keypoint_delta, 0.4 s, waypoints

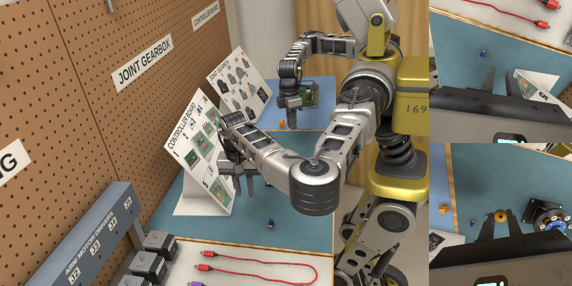R 177 608 1094, 0 100 1, 14 1 -99, 26. L -22 596 734, 0 100 0, -97 0 25, 24. Base. Camera 728, -9 50 86, 98 18 0

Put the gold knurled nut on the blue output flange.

R460490411499500471501500525 L501500499499500501499500500 B500500500
